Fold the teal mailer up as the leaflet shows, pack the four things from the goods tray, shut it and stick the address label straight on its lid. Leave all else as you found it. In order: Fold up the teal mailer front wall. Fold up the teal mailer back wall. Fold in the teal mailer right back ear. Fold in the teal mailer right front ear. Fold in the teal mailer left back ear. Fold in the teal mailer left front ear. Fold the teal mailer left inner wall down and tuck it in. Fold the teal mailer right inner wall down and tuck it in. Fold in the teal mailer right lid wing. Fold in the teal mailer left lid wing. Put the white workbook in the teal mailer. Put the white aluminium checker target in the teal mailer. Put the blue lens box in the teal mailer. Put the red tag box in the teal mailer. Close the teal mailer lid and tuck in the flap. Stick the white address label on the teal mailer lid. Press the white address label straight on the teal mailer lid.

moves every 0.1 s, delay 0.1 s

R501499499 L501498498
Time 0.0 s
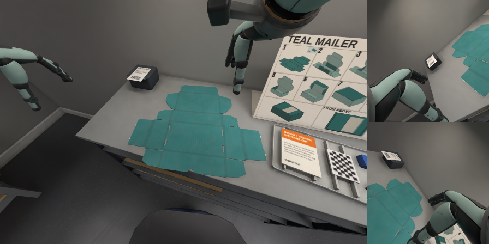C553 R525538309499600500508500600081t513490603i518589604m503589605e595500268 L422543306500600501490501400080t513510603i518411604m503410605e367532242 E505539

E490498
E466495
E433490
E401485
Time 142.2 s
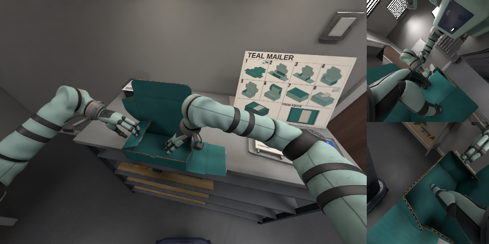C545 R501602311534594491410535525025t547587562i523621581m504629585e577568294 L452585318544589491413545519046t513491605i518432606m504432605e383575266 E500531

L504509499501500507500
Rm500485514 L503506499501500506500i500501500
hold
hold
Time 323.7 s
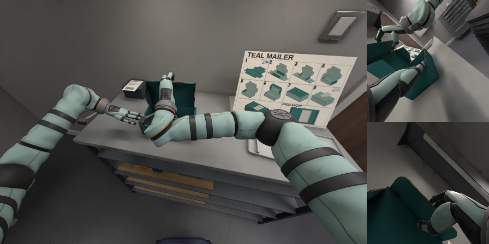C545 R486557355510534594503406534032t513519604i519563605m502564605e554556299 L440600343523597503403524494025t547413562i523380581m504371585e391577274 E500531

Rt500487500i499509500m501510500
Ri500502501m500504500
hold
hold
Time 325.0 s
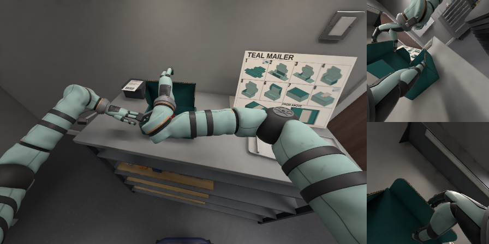C545 R486555355510542590504409541060t513503605i518575606m503576605e554554299 L440600343523597503403524494024t547413562i522380581m504372586e391577274 E500531

R499485499485500502500
R500485501485500501500e499486500
R500484502485500501500
R499484502485500502500 Lm501508508
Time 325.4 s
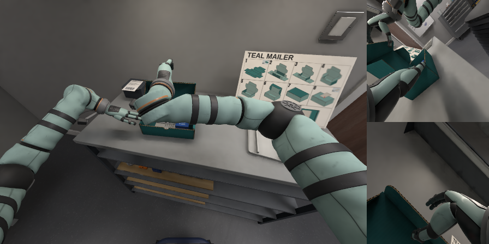C545 R486550355510561579506421561060t513503605i518575606m503576605e554550299 L440600343523597503403523494025t547413562i522380582m503370585e391578274 E500531

R499486503484500502500
R500485504485500502500
R501484506485500502500e495483499
R501484508485500502500 Li500508508
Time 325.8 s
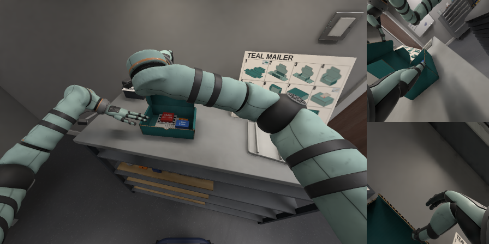C545 R486544356507578562509438578060t513503605i518575606m503576605e551544299 L440600343523597503403523494025t547413562i522380581m504371586e391578274 E500531

R501488509485500502500
R501492511485500502500
R501496513485500502500
R501499515486500502500
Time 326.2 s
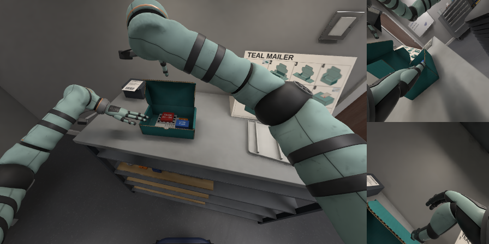C545 R486540360505591541510458590061t513503605i518575606m503576605e547537298 L440600343523597503403523494024t547413562i522380581m504371586e391578274 E500531

R502504514489500502500
R502508511492500501500
R502509508495500501500 Lm501506507
R501508506498500501500
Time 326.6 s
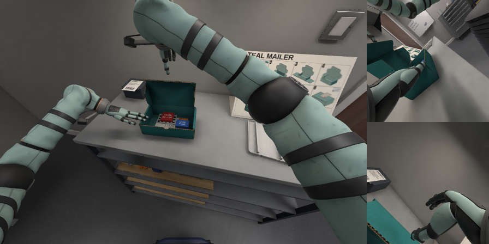C545 R487543365503597526511474596061t513503605i518575606m503576605e542534297 L440600343523597503403523494024t547413562i523380581m504371586e391578274 E500531

hold
R500501500500500500500 Lm500506507
Lm500506507
Li499507508m500506507
hold
R500501497
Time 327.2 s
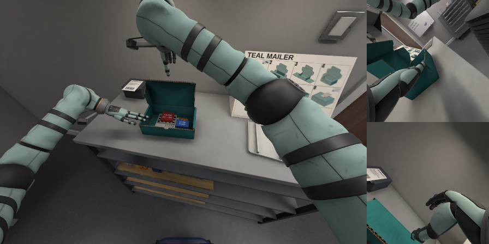C545 R487545366502597525511475596061t513503605i518575606m503576605e542535297 L440600343523597503403523494026t547413562i523379581m504369584e391578274 E500531

R500504495 Lm501507508
R499506492500499500500 Li500509509m501508508
R499507490
R499508490499500500500
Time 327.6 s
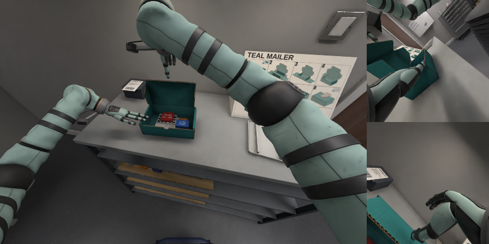C545 R486546364502597525511475596061t513503605i518575606m503576605e543537297 L440600343524597503403524494026t547413562i522379581m504370585e391578274 E500531

R499507490498500500500 Lm500508507
R498507489498500500500 Lm500508507
R499507489498500500500 Lm500507507
R499507489498500500500 Lm500505506
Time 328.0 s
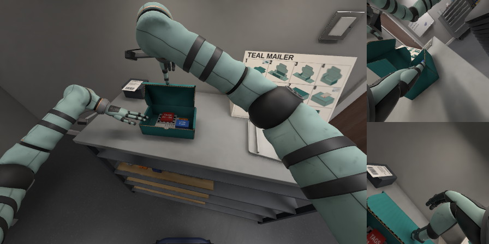C545 R486550359502597523511477597060t513503605i518575606m503576605e545540298 L440600343523597503403523494024t547413562i523379581m504373586e391578274 E500531

R499507490498500500500t499500500
R499508490498500500500
R499508490498500500500t499500500e503503501 Lm500508508
R499509491497500500500
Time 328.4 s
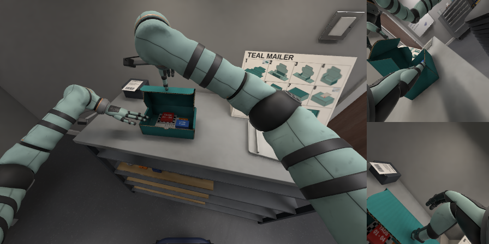C545 R485554355502598521511479597060t513503605i518575606m503576605e547542298 L440600343523597503403523494025t547413562i523379581m504371585e391578274 E500531

R499509491 Li500509508
R499509491498500500500 Lm501508508
R499510492497500500500
R499511492497500501500 Li499509509
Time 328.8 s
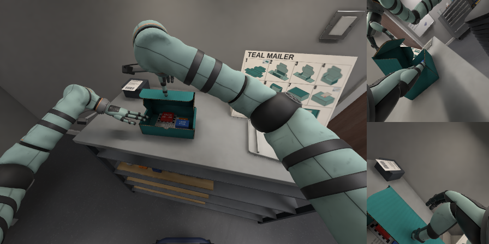C545 R485558350502598518511482598060t513503605i518575606m503576605e548544299 L440600342523597503403523494024t547413562i523381582m504372586e391577274 E500531

R499511492497500501500 Li499508508
R499511493497500500500
R499511494497500500500 Li500509509
R499510495 Lm500507508
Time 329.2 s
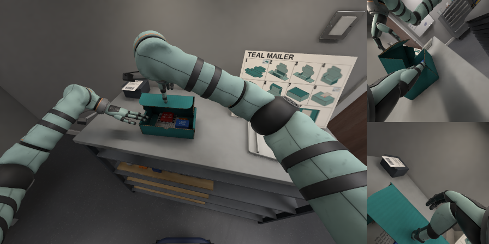C545 R484563347501599513511487599060t513503605i518575606m503576605e548546299 L440600342523597503403523494024t547413562i522381582m504372586e391577274 E500531

R499509495498500500500
R499508496498500500500 Li500508508m500506507
R500506498
R500503499499500500500 Lm501506507
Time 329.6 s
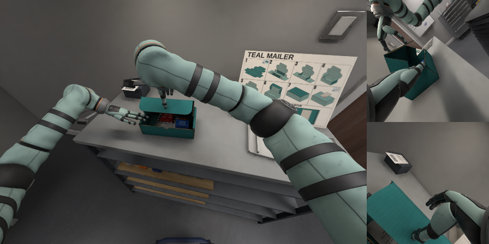C545 R484567345500600510511490599061t512503605i518575606m503576605e549548299 L440599343523597503403523494024t547413562i522381582m504371586e391577274 E500531

Li500507508
Lm501506507
Rt501501500 Li500507508m500508508
Lm500508509
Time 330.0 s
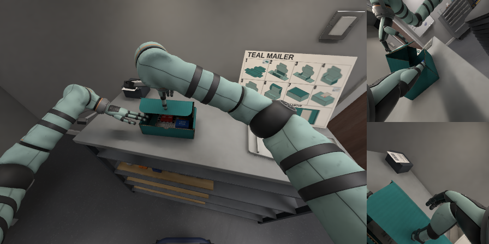C545 R484568345500600509511491599061t512502604i518575606m503576605e549549299 L440599343523597503403524494026t547413562i523379581m504370584e391577274 E500531

R500500500 Li499509509m500507508
R500501500499500500500 Li499510510
R500502501497500500500t501502500 Lm500508508
R500503502495500501500 Li500508508
R500504502495500501500 Li500507507m501508508
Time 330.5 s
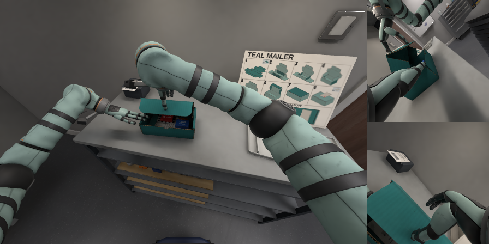C545 R484568345500600506511494599061t513502604i518575606m503576605e549549299 L440599343524597503403524494025t547413562i522380582m503370585e391577274 E500531

R501504502495500501500 Li500507507m501508507
R501503503494500501500 Li500507507m501507507
R501504503494500501500
R500504503495500500500t500504500
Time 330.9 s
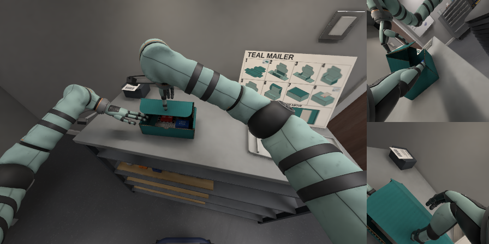C545 R484570345499600497511503599062t513501604i518575606m503576605e548549299 L440600343523597503403523494024t547413562i522379581m504372586e391577274 E500531

R500504503495500500500 Lm500507507
R501504503495500501500
R501505504495500501500t500505501
R501505505496500500500 L498507500
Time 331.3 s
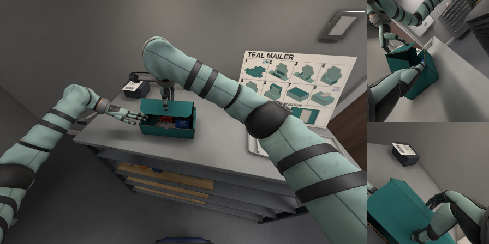C545 R484571346498599488511512599062t513501604i518575606m503576605e546549299 L440600343523597503403523494024t547413562i522379581m504372586e391577274 E500531

R501505506497500500500t500506501
R501505506497500500500t500508501 Lm501506507
R501505506498500500500
R501504505499500500500t500510501
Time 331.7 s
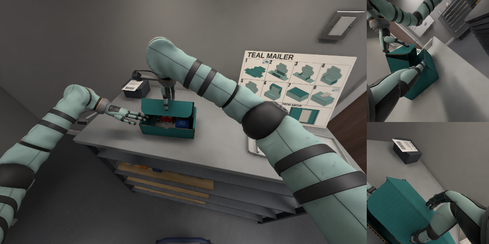C545 R485574348497598482510518598064t513499604i518575606m503576605e544549299 L440600343523597503403523494025t547413562i522379581m504371586e391578274 E500531

R501503504499500500500t500511501 Li500508508
R501502504499501500500t500512500
Rt500512500 Lm500508508
Rt500512500
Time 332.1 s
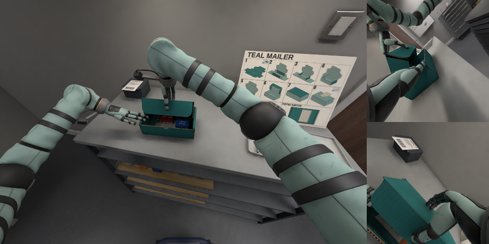C545 R485575350497598479511521597063t513500604i518575606m503576605e543549298 L440600343523597503403523494025t547413562i522380581m504371585e391578274 E500531

Rt500511500
hold
Rt501510500 Li501507507
Rt501510501
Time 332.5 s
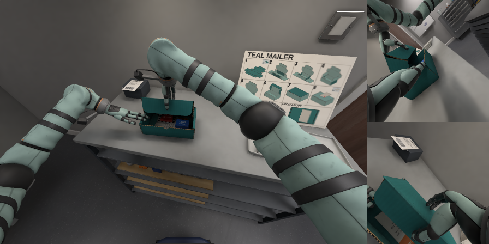C545 R485575350497598479511521597060t513503604i518575606m503576605e543549298 L440600343523597503403523494024t547413562i522380581m504372586e391578274 E500531

hold
Li500507508
hold
R500501500500500500500
R500501498 Li500507508
R500501497500500500500 Li500509509
R500501497499500500500 Li500509509
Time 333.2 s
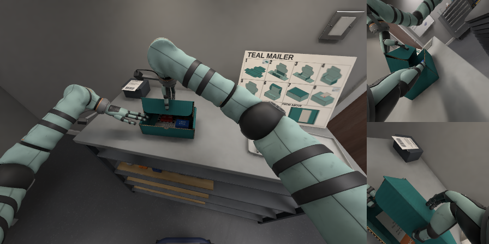C545 R485575349497598479511522597059t513505605i518575606m503576605e543549298 L440600343523597503403523494025t547413562i523378580m504371586e391578274 E500531

R500502497t501507500 Lm500506507
R500502497
R500501498499500500500t500506500
Rt500505500i500498500m500497501
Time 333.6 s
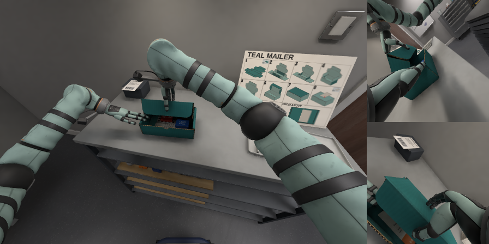C545 R485575348497598478511522597060t513506605i518577605m503578605e544550298 L440600343523597503403523494025t547413562i523379581m504370585e391578274 E500531

Ri500497500 Lm500507507
Rt500504500m500496501
Rm500495501 Lm500507507
Rt500504500i500497500 Lm500507507
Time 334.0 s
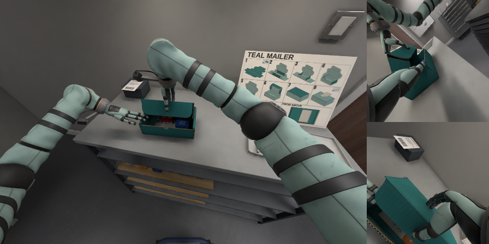C545 R485575347497597478511522597060t513505605i518577605m503578605e544549298 L440600343523597503403523494025t547413562i523379581m504371585e391578274 E500531

Ri500496500m501495501 L498507499
Rm501494500
Rt500504500 Lm500507507
Rm500494500
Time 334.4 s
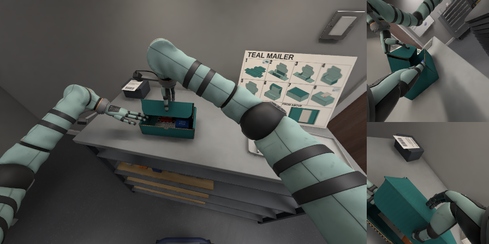C545 R485575347497598478511522597061t513503605i518576605m504577605e544549298 L440600343523597503403523494024t547413562i523379581m504372586e391578274 E500531

Rm500494500 L498504499
Rm500494500 L499500499i499508508m500507508
L499495499
Rm500494500 L497491497m500505506
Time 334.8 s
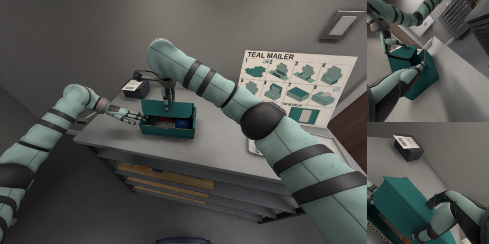C545 R485575347497597478511522597061t513502604i518575605m503577605e544549298 L440599342523597502403523494023t547413562i522381583m504373587e391577274 E500531

L493490495
Rt500507500i499499501 L490490494i500504504m500504503
L488492495i500502502m500502501
Rt500508500 L487494496i501501500m500501500
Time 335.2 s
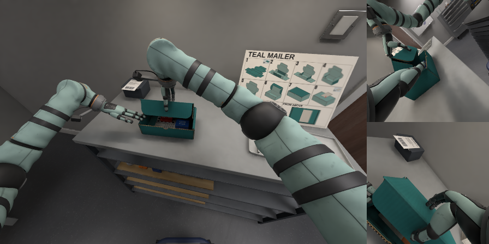C546 R485575347497597478511523597061t513501604i518574605m503576605e544549298 L437595340521598502402521494019t547413562i522385587m504377592e388574272 E500531

Rt499508500i500499500 L487494497i501497497
Ri500500499 L488493499i501494494m500496496
L487493500m500494494
Rm501494501 L487493500i500496496
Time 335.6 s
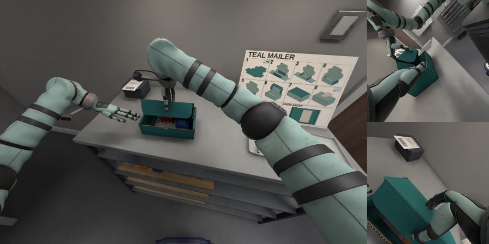C545 R485575347497597478511522597061t513502604i517575606m503576605e544549298 L431593340520598502402520494020t547413562i523383585m504377591e386572271 E500531

Rt499508500 L489493500m500497497
L490494500
Rt499508500 L492495500
Ri500501500m501494500 L494496500
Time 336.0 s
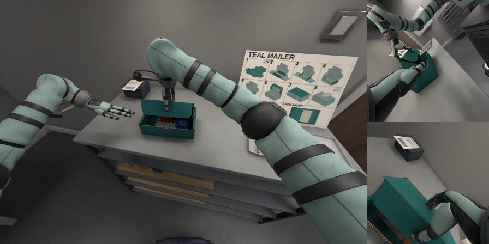C545 R485575347497597478511522597061t513502604i517575605m503576606e544549298 L426590340520598502402520494025t547413562i523379581m504371586e385570271 E500531

Rt499509500
L500498499
hold
R501501498 L501499499
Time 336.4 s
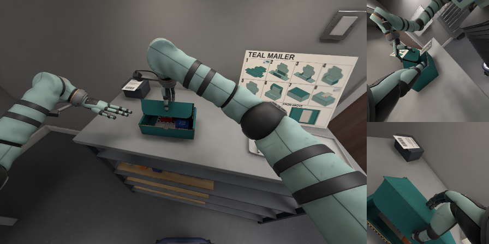C545 R485575347497598478511522597061t513503604i517576605m504576605e544549298 L424590340520598502402520494025t547413562i523379581m504371586e385569271 E500531

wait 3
L501499500
Rt499509501
Rm501494500 L501499499
hold
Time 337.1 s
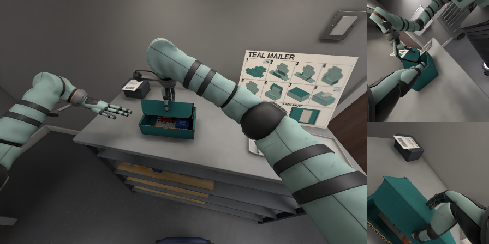C545 R485575347497598478511522597060t513503605i517576605m504576605e544549298 L424590340520598502402520494025t547413562i523379581m504371586e385569271 E500531

Rt498508500
hold
R501501498
R501502497501500501500
R501503496503500500500
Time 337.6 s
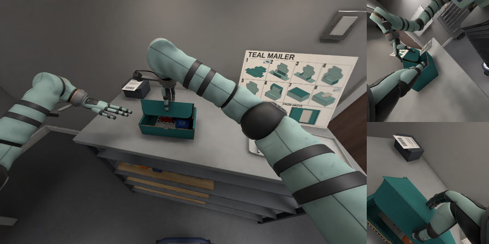C545 R485575347497597478511522597060t513504605i517576605m504576605e544549298 L424590340520598502402520494025t547413562i523379581m504371586e385569271 E500531

R501505495505500500500t498507500m500495500
R500505494506500500500
R501505494506500499500
R501506494506500499500
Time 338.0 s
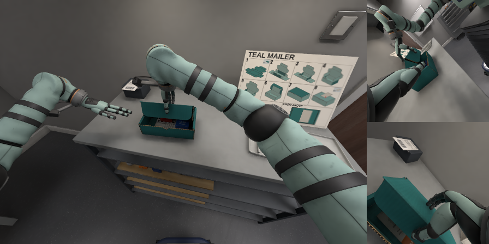C545 R485577346498599486511514598060t513504605i517576605m503576605e547551298 L424590340520598502402520494025t547413562i523379581m504371586e385569271 E500531

R501506494506500500500
R501506495506499500500t498506499
R501506495506500499500
R501506495506500499500m500494500
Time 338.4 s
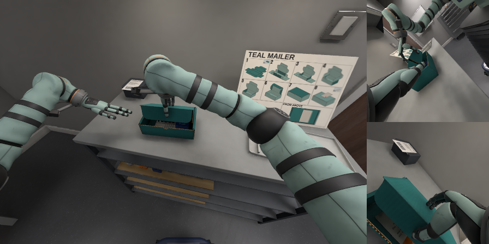C545 R485579344499600497511503599060t512504605i517576605m503576605e550554298 L424590340520598502402520494025t547413562i523379581m504371586e385569271 E500531

R501506496506500499500t499505500
R502507496506500500500
R502507495506500500500
R501507495506500499500
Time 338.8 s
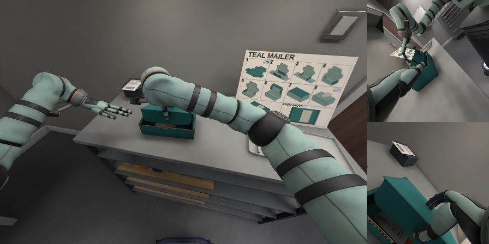C545 R485581343500600508511492599060t512503604i517576605m504576605e552557298 L424590340520598502402520494025t547413562i523379581m504371586e385569271 E500531

R501507496506500499500
R501507496506500500500
R501506496506500500500
R501505497505500500500
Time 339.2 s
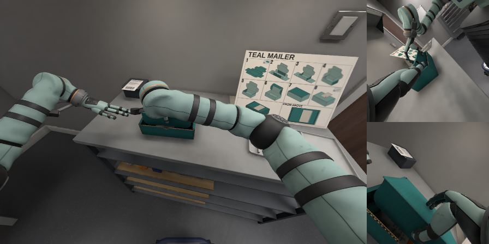C545 R484584342502598518511481598060t513503604i517576605m504576605e553559298 L424590340520598502402520494025t547413562i523379581m504371586e385569271 E500531

R501505498503500499500t499505501
R501504498502500500500
R501502498501500500500
hold
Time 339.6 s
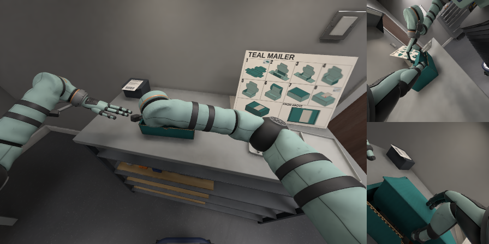C545 R484585342503597525511475596061t512503605i517576605m503576605e553561298 L424590340520598502402520494025t547413562i523379581m504371586e385569271 E500531

hold
Rt498488499m500500501
Rt498493500m500500501
Rt498497500m500500499
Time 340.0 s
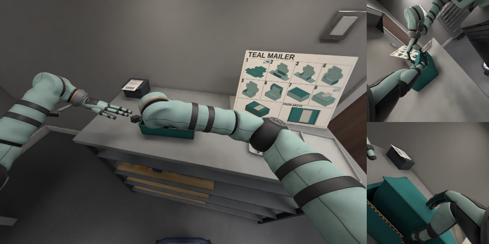C545 R484586342503597526511474596063t512500605i517576605m503576605e553561298 L424590340520598502402520494025t547413562i523379581m504371586e385569271 E500531

Rt498501499
Rt498503499
Rt498506500
Rt498506501m500500501
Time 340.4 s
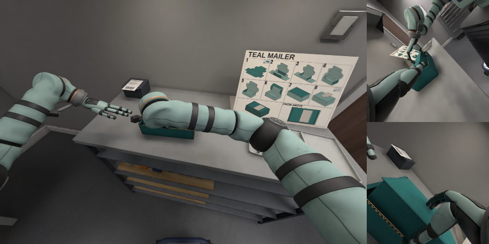C546 R484586342503597525511475596070t511494604i517576605m503576604e553561297 L424590340520598502402520494025t547413562i523379581m504371586e385569270 E500531

Rt498506502m500499501
Rt498506502
hold
Rt498506500
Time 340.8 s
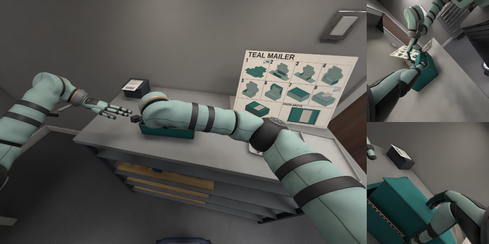C545 R484586342503597525511475596068t510496605i517576605m503577605e553561298 L424590340520598502402520494025t547413562i523379581m504371586e385569271 E500531

hold
hold
R502500500499500501500t498493498
R502499500497500501500t498495499
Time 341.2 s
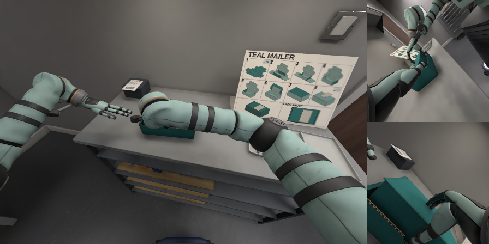C545 R484586342503597525511475596066t510498604i517576605m503577605e553561298 L424590340520598502402520494025t547413562i523379581m504371586e385569271 E500531

R502499500495500501500t499502501
R501499499494500501500t499506501
R501499499493500501500
R501498500493501501500
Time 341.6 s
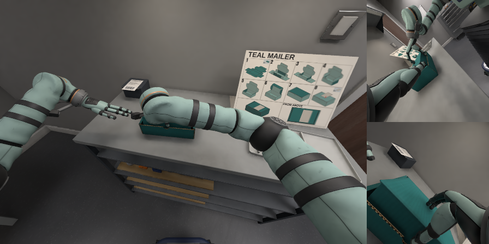C545 R484586342502598519511481597068t509497604i517576605m503577605e553561298 L424590340520598502402520494025t547413562i523379581m504371586e385569271 E500531

R501498500494501501500t501506501
R501499500494500501500
R501499499493500501500
R501499500493500501500t502505501
